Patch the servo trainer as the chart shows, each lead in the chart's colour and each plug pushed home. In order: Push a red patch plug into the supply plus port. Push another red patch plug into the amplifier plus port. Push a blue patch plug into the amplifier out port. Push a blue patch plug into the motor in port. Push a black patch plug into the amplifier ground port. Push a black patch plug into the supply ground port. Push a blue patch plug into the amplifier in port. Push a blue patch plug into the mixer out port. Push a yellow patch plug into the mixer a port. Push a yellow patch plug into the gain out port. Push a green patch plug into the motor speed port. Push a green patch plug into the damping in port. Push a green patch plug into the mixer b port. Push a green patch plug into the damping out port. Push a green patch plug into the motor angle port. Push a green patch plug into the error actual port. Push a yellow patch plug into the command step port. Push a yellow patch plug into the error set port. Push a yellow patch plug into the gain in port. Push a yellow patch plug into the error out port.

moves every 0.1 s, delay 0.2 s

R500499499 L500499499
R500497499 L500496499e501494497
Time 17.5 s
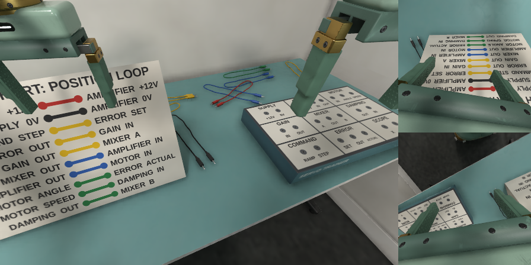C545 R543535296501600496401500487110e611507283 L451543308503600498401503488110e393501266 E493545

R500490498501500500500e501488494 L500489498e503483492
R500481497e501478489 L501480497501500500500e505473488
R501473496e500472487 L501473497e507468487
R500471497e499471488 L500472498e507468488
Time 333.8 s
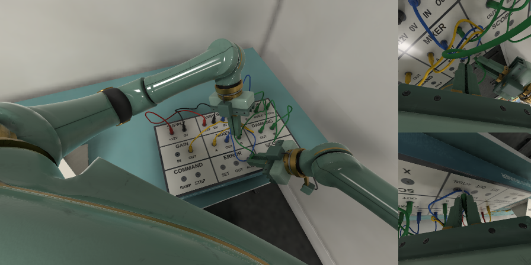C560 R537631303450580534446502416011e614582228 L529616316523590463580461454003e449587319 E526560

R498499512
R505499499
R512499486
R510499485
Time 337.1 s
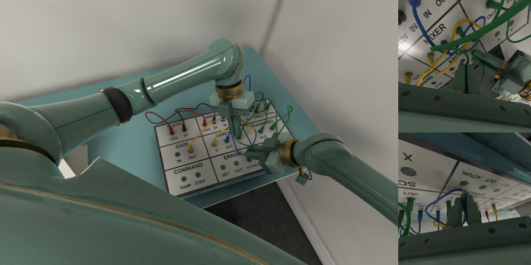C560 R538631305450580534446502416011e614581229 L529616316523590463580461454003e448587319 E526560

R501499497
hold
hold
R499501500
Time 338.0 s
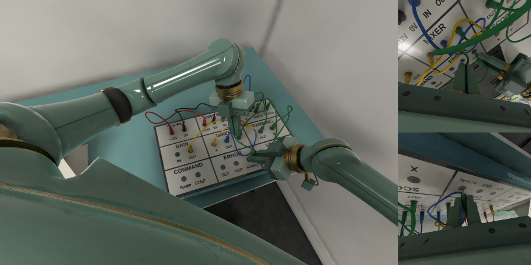C560 R539632303450580534446502416011e615581227 L529616316523590463580461454003e449587319 E526560

R500511498499500500500
R500511499
hold
hold
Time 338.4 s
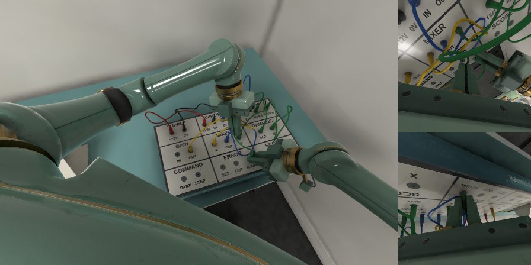C560 R539634303450579535445502416011e614583226 L529616316523590463580461454003e449587319 E526560

hold
R500503498499500499514 L500500500500500500519
R500502499499500499510
R499500499
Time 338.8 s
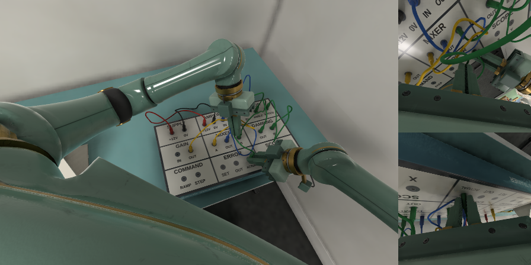C560 R539635303450580534446502416016e614583226 L529617316523590463580461454005e449587319 E526560

hold
hold
hold
hold
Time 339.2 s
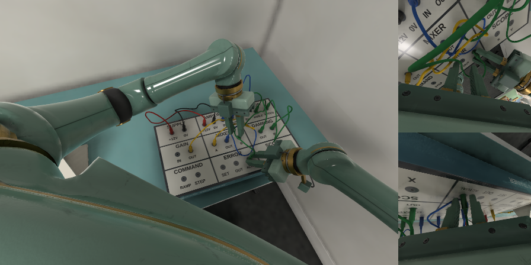C560 R539635303450580534446502416021e614583227 L529617316523590463580461454022e449587319 E526560

hold
R502497498 L496487505
R505493496 L492475510500499500500
R507490495 L489466514501494500500
R508488495 L485465514501489501500
R508486494 L477472513502485502500
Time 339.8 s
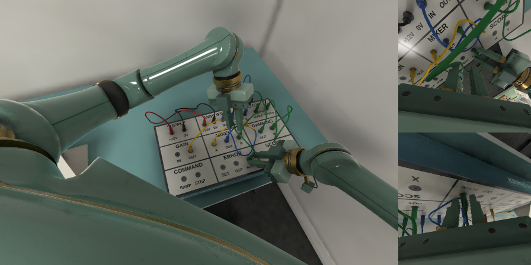C560 R541633301450580534446502416021e616581225 L527608319524590465581461456022e446582324 E526560

R508486494 L470483511502482502500
R508486494 L466490510502481502500e462494498
R507485494 L465492509502482503500e462494495
R506484495500499500500 L465493509502482503500
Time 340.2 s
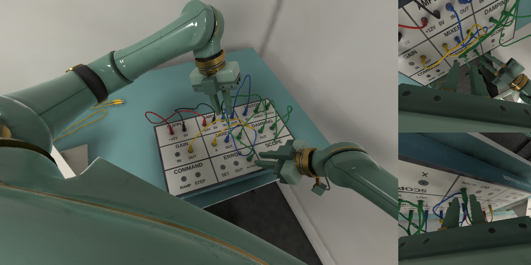C560 R544627299450580534445502416021e619577222 L515599324530592475590464476022e432576326 E526560

R505484496 L464494510502481503500
R504484497 L462494509501481503500
R503483498500499500500 L463494509501482503500
R503483497 L463494509501482504500
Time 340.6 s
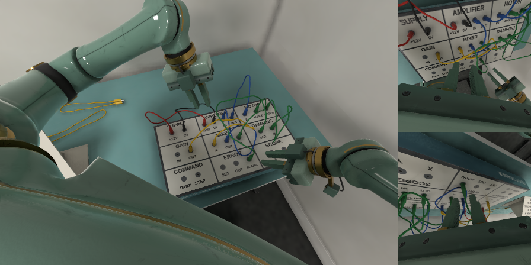C560 R547620297450580534446502416021e622573221 L498596329532594487595469504022e415571323 E526560

R502483497500498501500 L464494509501481504500
R502482498 L464495508500481503500
R502482498500499500500 L463496508500481503500e467481482
R502482499500499500500 L462498509500482504500
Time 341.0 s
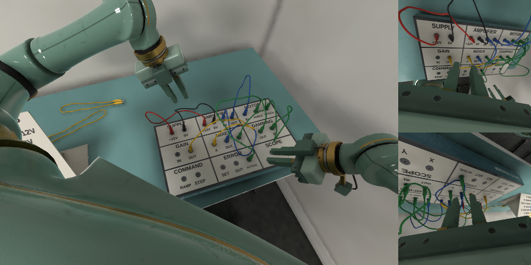C560 R548612296449580533448502415021e624569221 L483594333529595496591473530022e399563317 E526560

R501483499500498500500 L462499509500482504500
R501483500500498500500 L463499508500481504500
R500483499500498500500 L463500507500481504500
R499482499500498500500 L463502507499481503500
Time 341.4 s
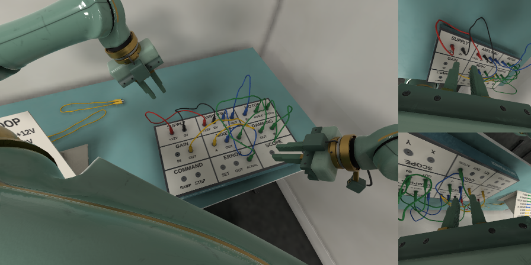C560 R549606296449580532450502414021e625565221 L469594337525597503583477551022e387552309 E526560

R497482499500498500500 L462504507499482503500
R496482499500497500500 L461505507499481504500
R495483498500497500500 L462506508499481504500
R493484499500497501500 L462508508498481503500
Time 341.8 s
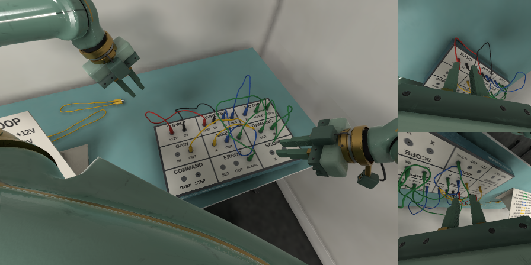C560 R548599296448580530452502412021e626562223 L454595340519598508567481572022e378534300 E526560

R491485499500496501500 L462509508498481503500
R489487499500495500500 L462509508498481503500
R487489499500495500500 L462510508498481503500
R485491499500495500500 L461512507498482503500
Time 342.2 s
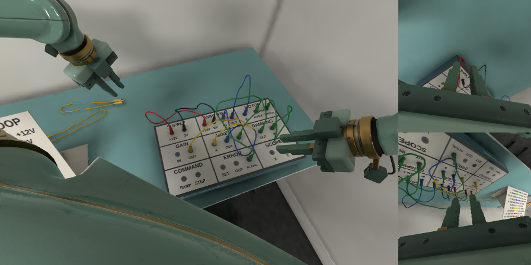C560 R544592295445579527458502409021e626560227 L436600344511599510542487590022e377520294 E526560

R483493499500495500500 L461514506498482503500
R483494499500495501500 L462516506498481502500
R483494499500495501500 L463518507498481502500
R483494499500495500500 L463519506497481502500
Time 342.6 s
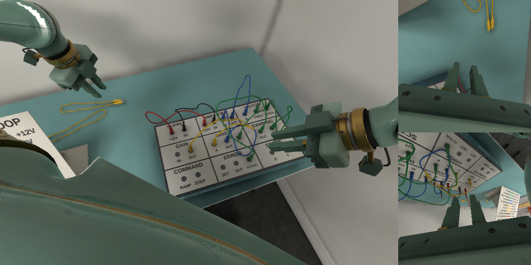C560 R537589295443579523465501406021e624559233 L420606348506599509516490598022e377515291 E526560

R483495499500495500500 L462520505497481502500
R483495499500495501500 L462522505497481502500
R483495499500495501500 L463522505497481501500
R483495500500495500500 L464521505497481501500
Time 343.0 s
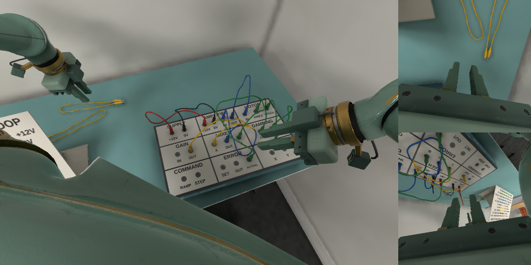C560 R530587294441579518472501404021e622559240 L404615350501600505489495599022e377517292 E526560

R483494500500495500500 L464520505497481501500
R483494500500495501500 L465521505497481501500
R484495499500495501500 L467522504497482501500
R484496498500495500500 L471522503497483501500
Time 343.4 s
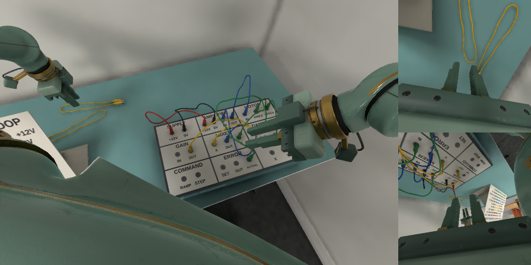C560 R524585294440579515478501402021e618559246 L391623352500600501465499594022e377523295 E526560

R486496498500496500500 L476521503498485500500
R489496499500497500500 L484520502498488500500
R492497500500498501500 L492518500499492500500
R496498500 L497511500500496501500
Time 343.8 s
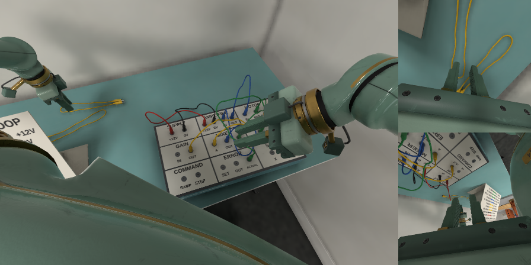C560 R517583294439579510484501401021e615558252 L380633354501600496444504583022e377531297 E526560

hold
hold
L501499500500500500500
hold
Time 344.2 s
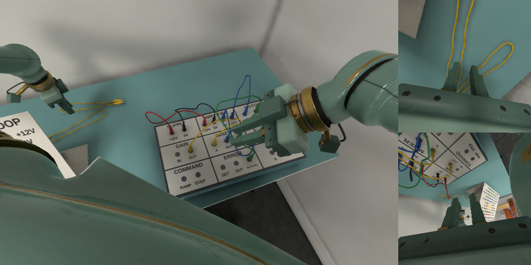C560 R517583294438578510485501401021e614558252 L380635354500600496442503582022e377534298 E526560

hold
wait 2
L499515498500498500500
L499530498500496500500
L500535498500495500500
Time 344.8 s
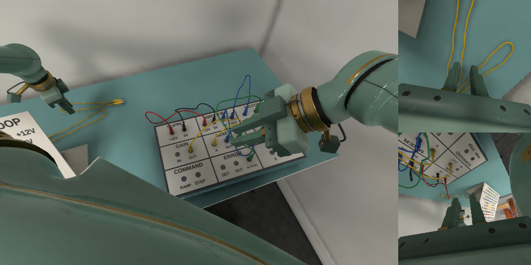C560 R517583294438578510485501401021e614558252 L379639354500600496441503580022e377535298 E526560

L501530498
L501523498501498500500
L500515498
L499507499
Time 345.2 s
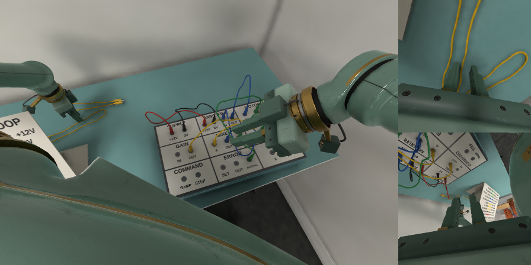C560 R517583294438578510485501401021e614558252 L380650353501600496437503578022e379546300 E526560

L500502500
hold
hold
hold
hold
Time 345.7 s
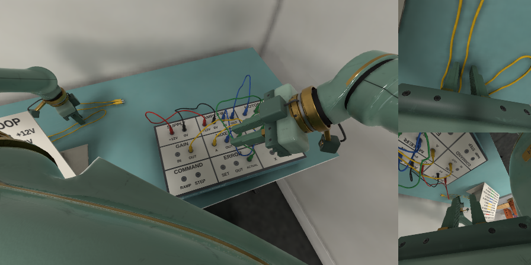C560 R517583294438578510485501401021e614558252 L380652353501600497437503578022e379547300 E526560

L500500499500500500478
hold
hold
hold
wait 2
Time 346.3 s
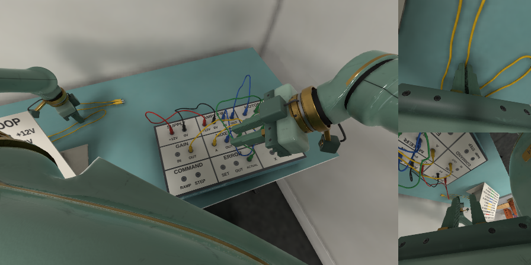C560 R517583294438578510485501401021e614558252 L380652353501600497437503578003e379547300 E526560

R497499503501500499519 L501485500500501500500
R494499507501501499500 L503470500500502501500
R492500511500503499500 L504455500501503501500
R491501513500504500500 L504447500501503501500
R489500513500504500500 L503440500501504501500
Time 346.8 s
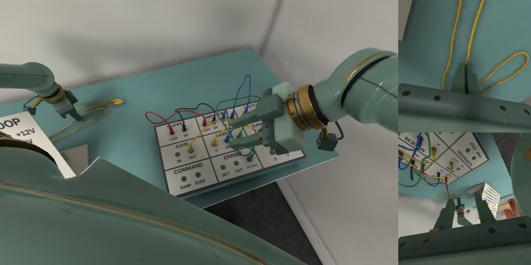C560 R515583296439579511484502401040e612558255 L381645353499600497438502579003e377538299 E526560

R489500513500503499500 L503439499501505502500e498455484
R490500512500503499500 L504440498502507502500e500457482
R490500512500504499500 L505442497503508502500
R490500512500504499500 L507442498503509503500
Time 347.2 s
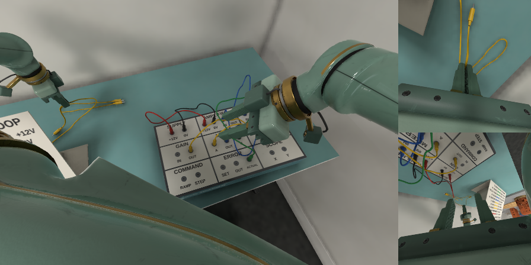C560 R510583302441579514478501402040e608557260 L382617353496600501445497583003e377518293 E526560

R490500513501504499500 L508441499504510503500
R490501513501504499500 L509443499504512503500
R490501513500504499500 L510445498505513503500
R490501512500504499500 L511445499506513504500
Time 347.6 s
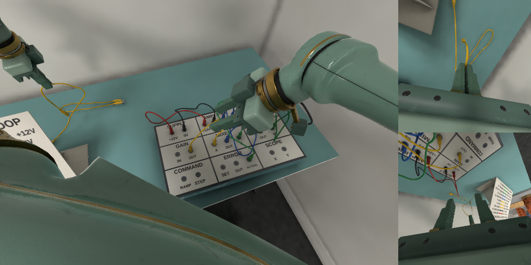C560 R506584307443580517473502404040e603557265 L385596352492599507456490589003e379502283 E526560

R490500512500504499500 L510444499506512504500
R490500513500504499500 L509442498505512503500
R490499513500503500500 L507442498505512502500
R491499512501503500500 L506446499505510501500
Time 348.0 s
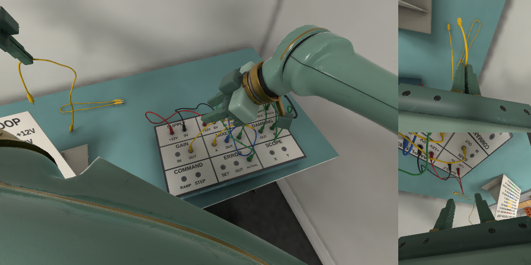C560 R501584314445581520467501405040e598555269 L390570351489598518475480595003e382492272 E526560

R492499511501503499500 L504453501504508501500e497502484
R493499508500503499500 L504463501503506501500e495506491
R495500506 L503473502502504501500e496506496
L501485501e498503499
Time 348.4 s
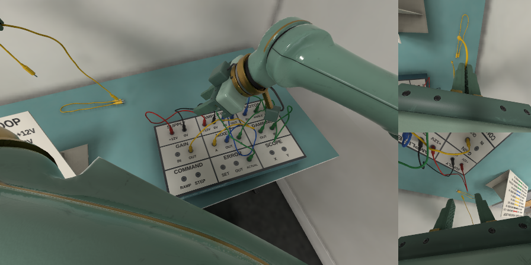C560 R498584318446581522464502407040e594554273 L392552351489596525487474596003e381491265 E526560

R500500500 L501495500
hold
hold
hold
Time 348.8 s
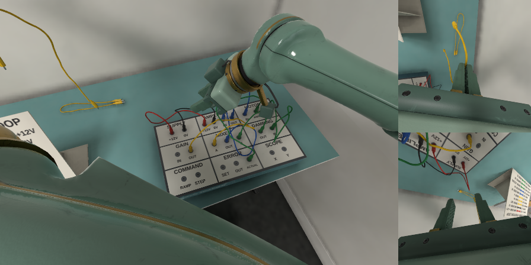C560 R497584319447582523463502407040e593554273 L392546352489596526489473596003e381492264 E526560

B493497499
B479491499
B465484498
B457480498
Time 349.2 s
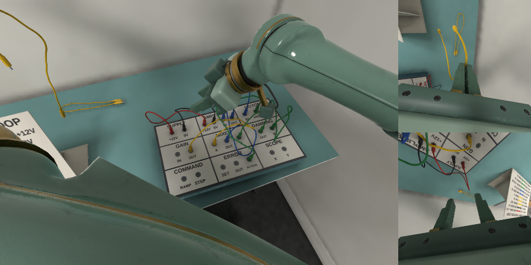C560 R497585319447582522463501407040e593554269 L392547351489596525489474596003e381492261 E526560

B455480497
B459482497
B470487498
B485494499
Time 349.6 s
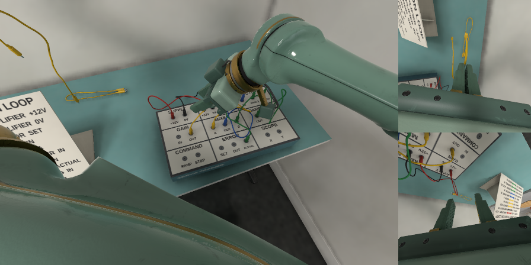C560 R497584319447581523463502407040e593554271 L392546352489596526489473596003e381492263 E526560

hold
R500501504
hold
hold
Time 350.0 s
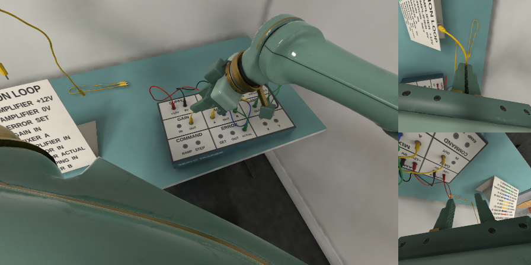C560 R497584319447582523463502407040e593554272 L392547351489596526489473596003e381492264 E526560

L500498498
hold
hold
hold
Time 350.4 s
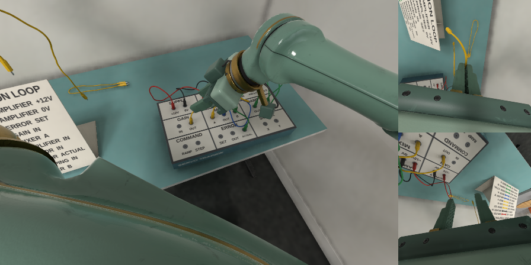C560 R497584319447581523463502407040e593554273 L392546352489596526489473596003e381492265 E526560

hold
hold
hold
hold
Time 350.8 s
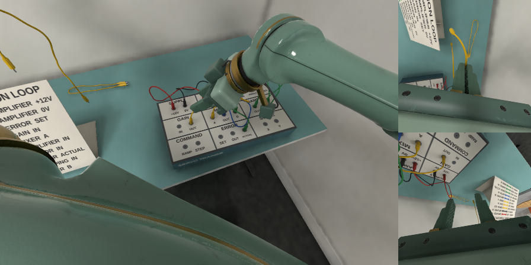C560 R497584319447582523463502407040e593554273 L392546352489596526489473596003e381492264 E526560

hold
hold
hold
hold
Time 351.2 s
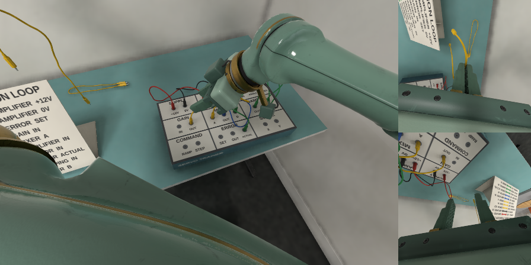C560 R497584319447582523463502407040e593554273 L392546352489596526489473596003e381492264 E526560

hold
hold
hold
hold
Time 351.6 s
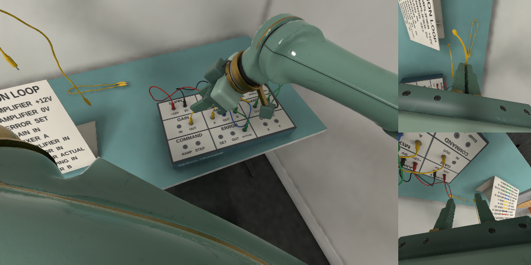C560 R497584319447582523463502407040e593554273 L392546352489596526489473596003e381492264 E526560

hold
hold
hold
L502499499
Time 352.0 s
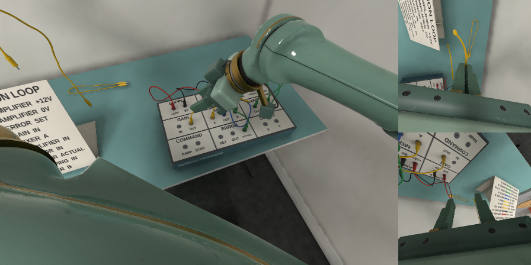C560 R497584319447582523463502407040e593554273 L392546352489596526489473596003e381492264 E526560

R501500500 L512496496502503500500
R502500500 L525492493503506500500e497504493
R504499498 L540485490505509499500e496506493
R505499497 L550481488506511499500e499502493
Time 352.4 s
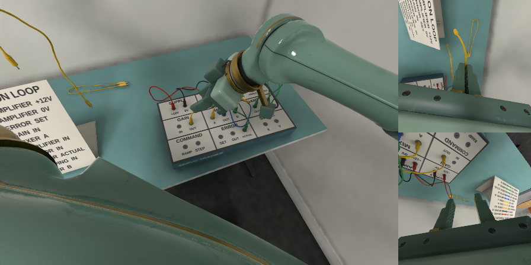C560 R498584319447582523463502407040e593554273 L396546351490595528492471595003e381492263 E526560

R505499498 L555479488506512498500e498502498
R505499497 L556479488506512498500e497504505
R504499497 L555480487506512498500e500500506
R504500498 L556481485506512497500
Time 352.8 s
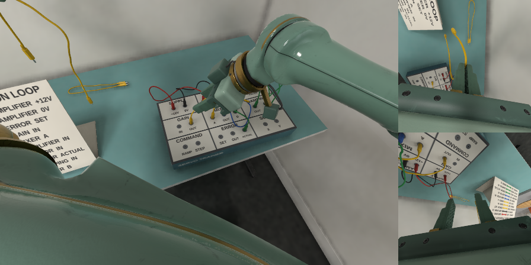C560 R500584319447581523463502407040e595554272 L419537345497592538508462592003e380493262 E526560

L557481484506512497500
R500499499 L558481484506512497500
R497499500 L557480487506512496500e510489516
R496500501500500501500 L556480489505512496500e509491521
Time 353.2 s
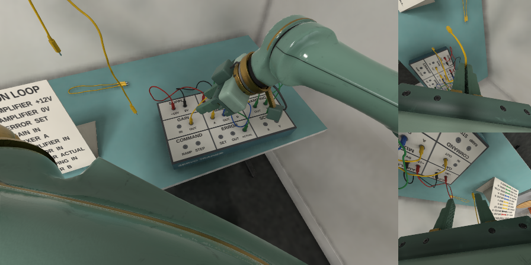C560 R501584318447581523463502407040e596554271 L439530340505589545520455587003e383488264 E526560

R496500502 L556480489505512495500e513488520
R496499502 L557481487505512495500e516487520
R496498501 L553481487505511496500e516487519
R496500501 L545483489505510496500e513492521
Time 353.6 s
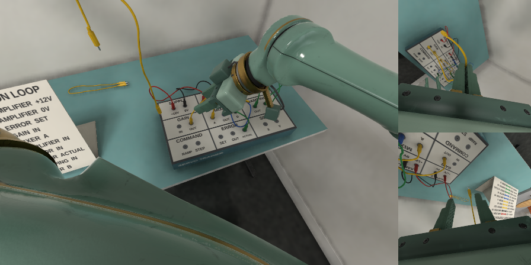C560 R499584319446581523463501407040e595555272 L463522335516585550532447579003e390482272 E526560

R497500501 L533487492503508496500e509495516
R497500501 L524491494502506496500
R498500500 L513495496501504498500
L505498498
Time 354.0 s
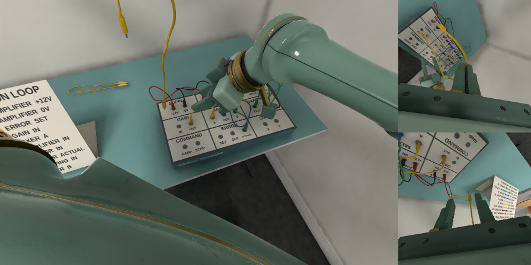C560 R498584319446581523463501407040e593555272 L481516330527581552539441571003e395479278 E526560

hold
hold
hold
hold
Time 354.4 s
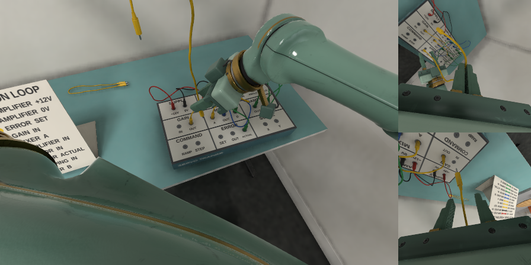C560 R497584319446581523463502407040e593555273 L482515330529581552540441570003e395478278 E526560

hold
hold
hold
hold
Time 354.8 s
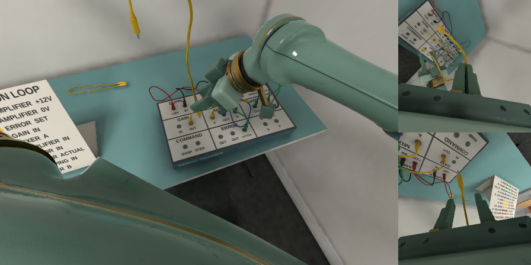C560 R497584319446581523463502407040e593555273 L482515330529581552540441570003e395478278 E526560

hold
hold
hold
hold
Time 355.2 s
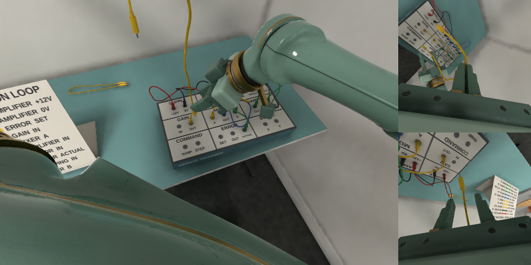C560 R497584319446581523463502407040e593555273 L482515330529581552540441570003e395478278 E526560

hold
hold
hold
hold
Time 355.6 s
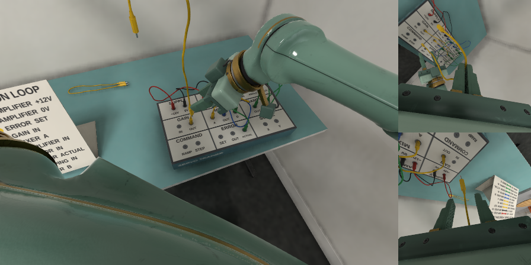C560 R497584319446581523463502407040e593555273 L482515330529581552540441570003e395478278 E526560

hold
hold
hold
hold
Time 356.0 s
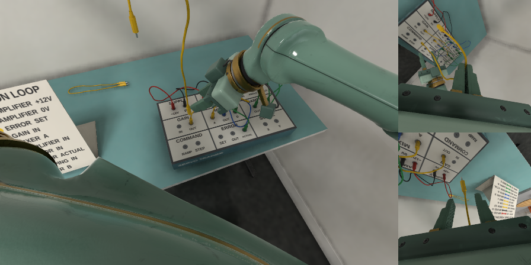C560 R497584319446581523463502407040e593555273 L482515330528581552540441570003e395478278 E526560

hold
hold
hold
hold
